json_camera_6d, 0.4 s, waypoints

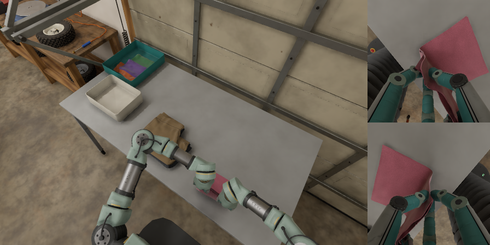R 203 380 987, 4 52 85, -58 71 -41, 2, tips 0 -7 148, 7 6 148, -7 6 148. L 96 315 1033, 3 52 85, 58 -70 41, 4, tips 0 7 148, 9 -6 148, -9 -7 148. Base. Camera 1959, 0 -56 -83
{"right": {"position": [0.203, 0.380, 0.987], "rotation": [0.813, 0.479, -0.330, -0.581, 0.706, -0.405], "gripper": 0.002, "thumb": [0.000, -0.007, 0.148], "index": [0.007, 0.006, 0.148], "middle": [-0.007, 0.006, 0.148]}, "left": {"position": [0.096, 0.315, 1.033], "rotation": [-0.814, -0.481, 0.326, 0.580, -0.705, 0.409], "gripper": 0.004, "thumb": [0.000, 0.007, 0.148], "index": [0.009, -0.006, 0.148], "middle": [-0.009, -0.007, 0.148]}, "base": [0.000, 0.000, 0.000]}

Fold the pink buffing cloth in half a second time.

{"right": {"position": [0.187, 0.400, 0.975], "rotation": [0.808, 0.485, -0.334, -0.588, 0.701, -0.404], "gripper": 0.000, "thumb": [0.000, 0.006, 0.141], "index": [-0.006, -0.003, 0.139], "middle": [0.006, -0.004, 0.139]}, "left": {"position": [0.079, 0.334, 1.022], "rotation": [-0.816, -0.481, 0.320, 0.578, -0.704, 0.413], "gripper": 0.000, "thumb": [0.000, -0.005, 0.141], "index": [-0.005, 0.003, 0.139], "middle": [0.006, 0.004, 0.139]}, "base": [0.023, 0.000, 0.003]}
